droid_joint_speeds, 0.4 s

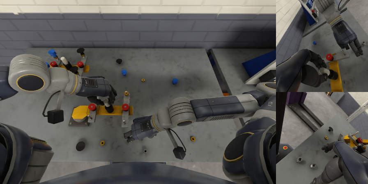R joints 46 67 -117 135 58 -52 -5, 186 -14 60, 0 0 -100, -17 99 0, 96, tips 16 -11 123, 23 104 125, 6 103 125, -10 40 66, -21 39 59. L joints 77 101 -89 137 107 -45 -16, 293 123 182, 2 -1 -100, -34 94 -2, 12, tips 15 -33 124, 24 -60 125, 7 -60 125, -10 -43 56, -22 -42 51. Torso joints 610. Base. Head 0 60. Camera 99 1 595, 50 0 -87, 0 -100 0

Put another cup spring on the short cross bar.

[0.00, -0.01, -0.02, -0.01, -0.02, 0.01, 0.00, 0.06, 0.001, 0.019, 0.003, 0.000, -0.032, 0.001, -0.001, -0.016, -0.001, 0.000, 0.000, 0.000, 0.000, 0.000, 0.000, 0.00, -0.01, -0.03, 0.00, -0.03, 0.01, 0.00, 1.00, 0.000, 0.000, 0.000, 0.000, 0.000, 0.000, 0.000, 0.000, 0.000, 0.000, 0.000, 0.000, 0.000, 0.000, 0.000, 0.000, 0.000, 0.000, 0.000, 0.00, 0.00]
